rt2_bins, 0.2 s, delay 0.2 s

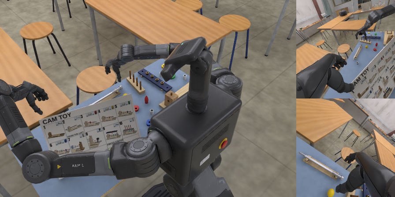R 646 -100 910, -1 6 -100, 100 3 -1, 84, tips 15 -3 124, 23 95 126, 6 96 125, -10 40 66, -21 39 60. L 538 332 1072, -22 -26 -94, -76 64 0, 66, tips 15 -6 125, 21 -87 126, 4 -87 125, -12 -88 122, -27 -87 110. Base. Camera -318 509 1878, 52 -47 -72, -67 -74 0

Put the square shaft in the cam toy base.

0 134 141 96 123 128 129 126 128 134 128 128 122 128 128 122 128 128 128 128 128 128 128 128 128 128 128 128 128 80 128 128 128 128 128 128 128 128 128 128 128 128 128 128 128 128 128 128
